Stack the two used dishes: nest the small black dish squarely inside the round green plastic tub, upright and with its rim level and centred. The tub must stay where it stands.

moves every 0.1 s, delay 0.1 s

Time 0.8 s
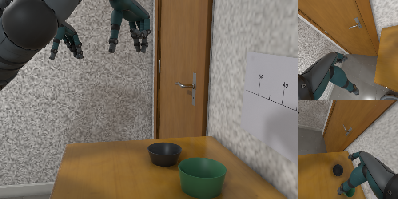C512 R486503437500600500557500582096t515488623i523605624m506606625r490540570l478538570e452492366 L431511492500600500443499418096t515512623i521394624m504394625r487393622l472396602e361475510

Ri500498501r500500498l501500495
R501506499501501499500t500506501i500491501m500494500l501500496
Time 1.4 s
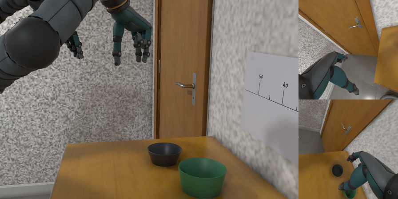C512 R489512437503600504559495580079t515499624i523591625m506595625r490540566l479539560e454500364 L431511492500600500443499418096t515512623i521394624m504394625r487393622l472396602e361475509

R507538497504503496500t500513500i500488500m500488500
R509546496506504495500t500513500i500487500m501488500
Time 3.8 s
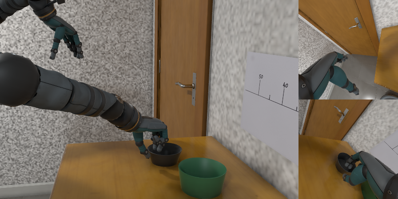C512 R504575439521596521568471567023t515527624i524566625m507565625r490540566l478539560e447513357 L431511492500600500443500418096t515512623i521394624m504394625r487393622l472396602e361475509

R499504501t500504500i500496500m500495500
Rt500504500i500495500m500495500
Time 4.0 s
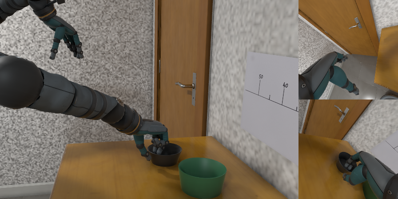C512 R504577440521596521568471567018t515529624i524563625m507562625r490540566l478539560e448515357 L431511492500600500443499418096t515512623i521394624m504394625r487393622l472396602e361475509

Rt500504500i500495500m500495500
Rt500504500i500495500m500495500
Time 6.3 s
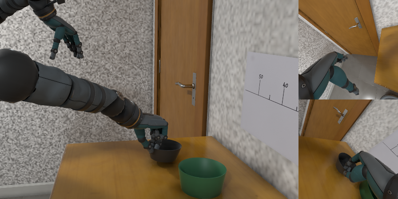C512 R505570438521596521568471567000t516538624i524552625m509552625r490541557l478540552e446511356 L431511492500600500443499418096t515512623i521394624m504394625r487393622l472396602e361475509

R511459480498502502500
R516465473497503503500r500502499l500501500
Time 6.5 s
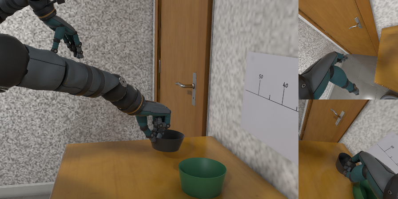C512 R506561435520596520569472567000t516538624i524552625m509552625r490542556l478541551e444505355 L431511492500600500443500418096t515512623i521394624m504394625r487393622l472396602e361475509

R520475467495504505500
R522483462495505507500
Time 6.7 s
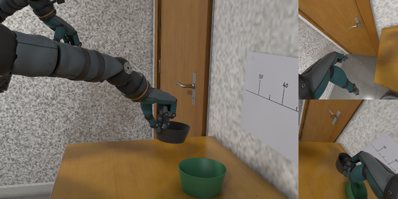C512 R510554429518597517571475566000t516538624i524552625m509552625r490542556l478541551e441501354 L431511492500600500443500418096t515512623i521394624m504394625r487393622l472396602e361474509

R522491460494506507500
R521497463494506506500
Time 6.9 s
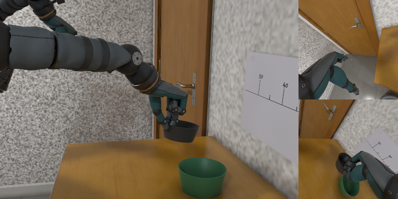C512 R515550420513598513575482564000t516538624i524552625m509552625r490543556l478542551e441501354 L431511492500600500443500418096t515512623i521394624m504394625r487393622l472396602e361475509

R518502468495505506500i498491496m496488493
R514505476496504504500
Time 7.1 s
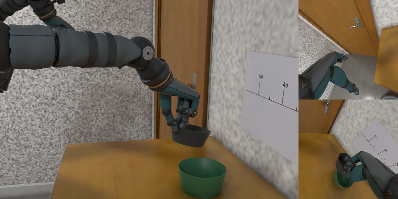C512 R520549412509599508578488561000t516538624i524552625m509552625r490543556l478542551e442501355 L431511492500600500443500418096t515512623i521394624m504394625r487393622l472396602e361475509

R508506485497503502500
R504505491498502501500
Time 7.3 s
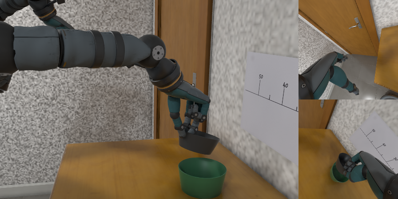C512 R523550406505600505581493559000t516538624i524552625m505552625r490543556l478542551e444502356 L431511492500600500443500418096t515512623i521394624m504394625r487393622l472396602e361475509

R502503495499501501500i497492497m501489494
R500501497
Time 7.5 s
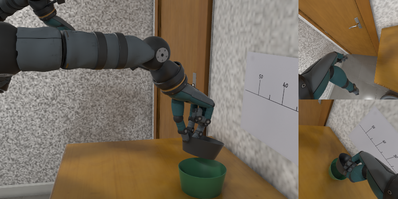C512 R524552404504600503582495558000t516538624i524552625m504552625r490543556l478542551e444502356 L431511492500600500443500418096t515512623i521394624m504394625r487393622l472396602e361475510

hold
Ri498490496m498488494
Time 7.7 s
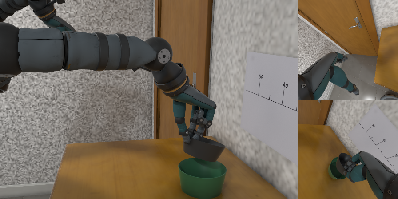C512 R525552403503600503582496558000t516538624i523553625m507552625r490543556l478542551e445502357 L431511492500600500443500418096t515512623i521394624m504394625r487393622l472396602e361475510

hold
hold
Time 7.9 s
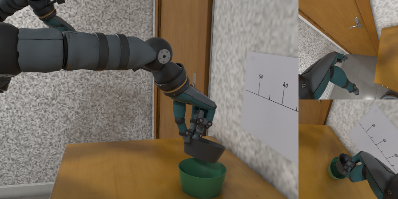C512 R525552403503600503582496557000t516538624i523554626m508552625r490543556l478542551e445502356 L431511492500600500443500418096t515512623i521394624m504394625r487393622l472396602e361475510

R498504500499500499500
R497513500498499499500
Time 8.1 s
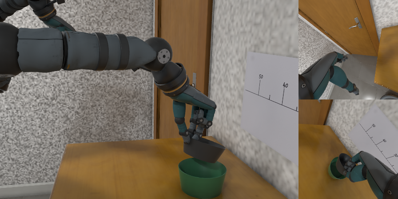C512 R525552403503600503582496557000t516538624i524553626m508552626r490543556l478542551e445502356 L431511492500600500443500418096t515512623i521394624m504394625r487393622l472396602e361475510

R497519500499499499500
R497521501499499499500
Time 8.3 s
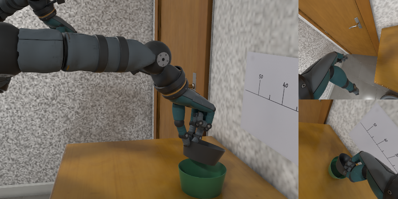C512 R524555403504600501581496558000t516538624i524553626m508552626r490543556l478542551e445502356 L431511492500600500443500418096t515512623i521394624m504394625r487393622l472396602e361475510

R497520501499500499500
R498519500
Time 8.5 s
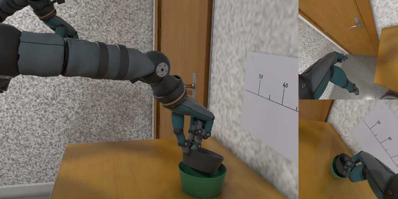C512 R524560403505600501581496559000t516538624i524553626m508552626r490543556l478542551e445503356 L431511492500600500443500418096t515512623i521394624m504394625r487393622l472396602e361475510

R498516499
R499512499
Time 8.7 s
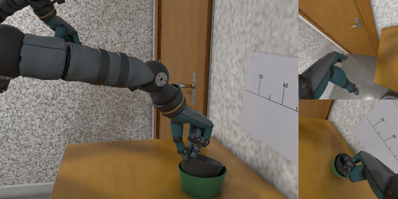C512 R524564403505600500581496558000t516538624i524553626m508552626r490543556l478542551e446503357 L431511492500600500443500418096t515512623i521394624m504394625r487393622l472396602e361475510

R498508500
R498504500
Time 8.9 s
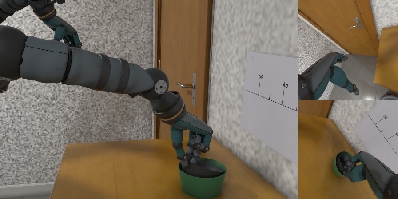C512 R524567403505600500581496558000t516538624i524553626m508552626r490543556l478542551e446504357 L431511492500600500443500418096t515512623i521394624m504394625r487393622l472396602e361475510

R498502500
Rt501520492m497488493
